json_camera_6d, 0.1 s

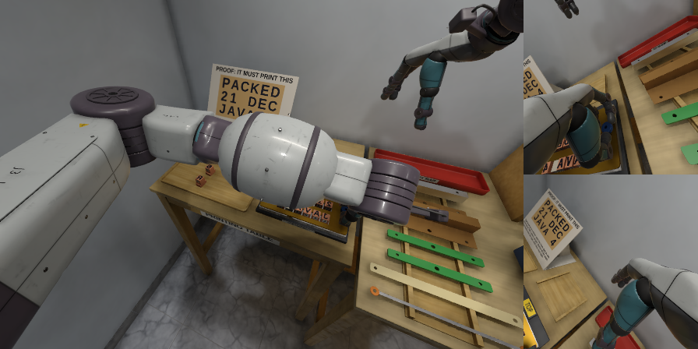R 343 -165 489, 0 70 72, -5 -71 70, 119, tips 21 -14 152, 30 130 154, 6 130 154. L 224 101 542, 0 69 72, -19 71 -68, 2, tips 14 -39 134, 37 -69 135, 9 -55 90. Base. Head -3 46. Camera 490, 0 -70 -72
{"right": {"position": [0.343, -0.165, 0.489], "rotation": [-0.999, 0.036, -0.035, -0.050, -0.715, 0.698], "gripper": 0.119, "thumb": [0.021, -0.014, 0.152], "index": [0.030, 0.130, 0.154], "middle": [0.006, 0.130, 0.154]}, "left": {"position": [0.224, 0.101, 0.542], "rotation": [0.982, 0.139, -0.129, -0.190, 0.706, -0.682], "gripper": 0.002, "thumb": [0.014, -0.039, 0.134], "index": [0.037, -0.069, 0.135], "middle": [0.009, -0.055, 0.090]}, "base": [0.000, 0.000, 0.000], "head": [-0.050, 0.800]}

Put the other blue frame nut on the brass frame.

{"right": {"position": [0.343, -0.165, 0.490], "rotation": [-0.999, 0.036, -0.035, -0.050, -0.714, 0.698], "gripper": 0.119, "thumb": [0.021, -0.013, 0.152], "index": [0.030, 0.130, 0.154], "middle": [0.006, 0.130, 0.155]}, "left": {"position": [0.223, 0.100, 0.544], "rotation": [0.982, 0.138, -0.129, -0.189, 0.706, -0.683], "gripper": 0.000, "thumb": [0.010, -0.040, 0.133], "index": [0.040, -0.071, 0.135], "middle": [0.009, -0.055, 0.089]}, "base": [0.000, 0.000, 0.000], "head": [-0.050, 0.800]}
